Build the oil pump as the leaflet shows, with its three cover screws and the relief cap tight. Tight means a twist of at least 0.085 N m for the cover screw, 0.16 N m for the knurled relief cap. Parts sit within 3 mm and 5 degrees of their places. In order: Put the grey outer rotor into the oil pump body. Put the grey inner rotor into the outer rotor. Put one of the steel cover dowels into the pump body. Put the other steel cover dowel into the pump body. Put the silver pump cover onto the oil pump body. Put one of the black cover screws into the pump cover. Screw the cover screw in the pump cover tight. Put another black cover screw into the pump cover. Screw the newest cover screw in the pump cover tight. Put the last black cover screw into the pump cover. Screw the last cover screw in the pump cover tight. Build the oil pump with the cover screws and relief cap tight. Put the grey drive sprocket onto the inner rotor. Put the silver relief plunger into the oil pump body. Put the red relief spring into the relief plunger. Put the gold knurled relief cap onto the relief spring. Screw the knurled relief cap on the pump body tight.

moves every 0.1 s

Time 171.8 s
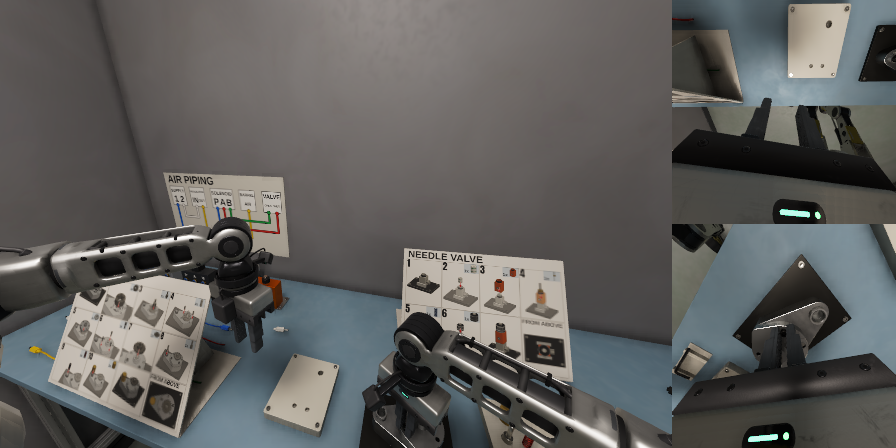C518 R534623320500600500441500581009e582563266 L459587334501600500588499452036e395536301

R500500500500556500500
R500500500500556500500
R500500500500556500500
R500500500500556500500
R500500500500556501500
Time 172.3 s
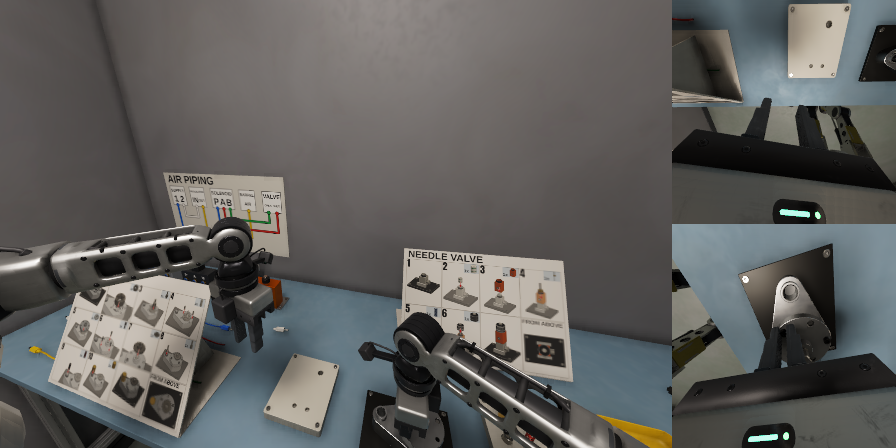C518 R534623320500600500540500592009e580568265 L459587334501600500588499452036e395536301

R500500500500556501500
R500500500500556500500e496508498
R500500500500556500500
R500500500500556500500
R500500500500556500500
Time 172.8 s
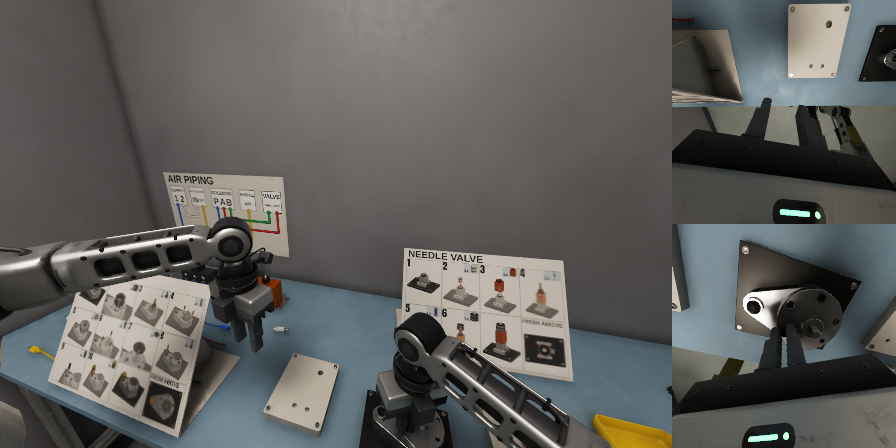C518 R534623320500600500599500513009e578574263 L459587334501600500588499452036e395536301

R500500500500556500500
R500500500500556500500
R500500500500556500500e492509497
R500500501500556500500
R500500501500556500500
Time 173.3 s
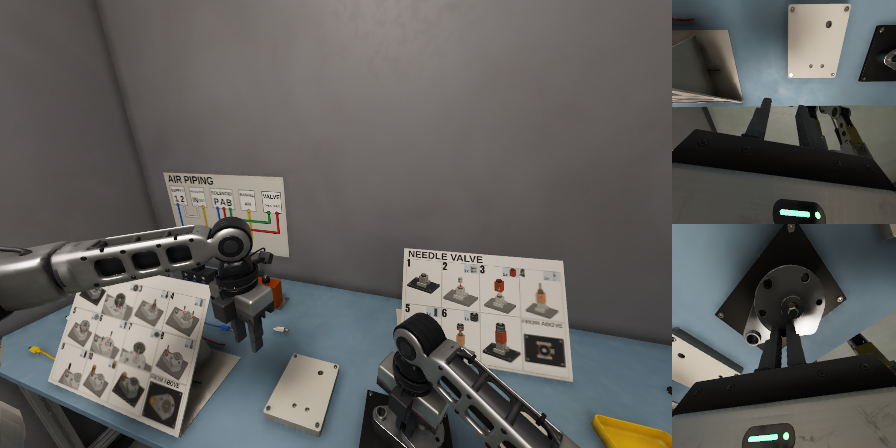C518 R533623320500600500562500421009e573580261 L459587334501600500588499452036e395536301

R500499500500556500500
R501499500500556500500
R501499500500556500500e489509495
R501499500500544500500
R501499500500522500500
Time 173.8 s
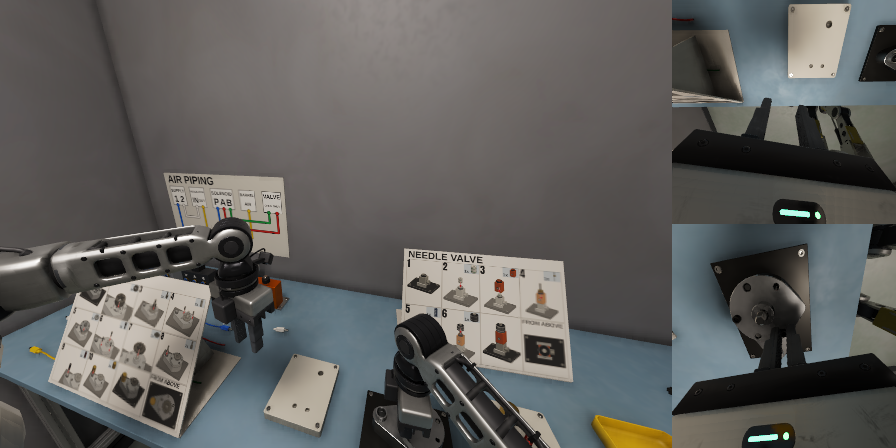C518 R534623320500600500477500403009e567585258 L459587334501600500587499452036e395536301

hold
hold
R501499500500499500514
R501499500500499500506
R500500500500496500500
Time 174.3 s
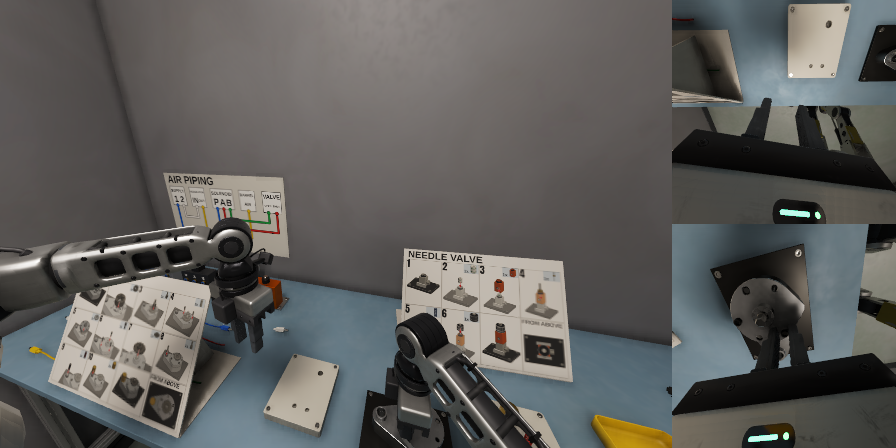C518 R534623320500600500476500403015e567586258 L459587334501600500587499452036e394536301

R499501500500477500500
R499501500500456500500
R500500500501445500500
R501500500501444500500e515488505
R500500500500444500500
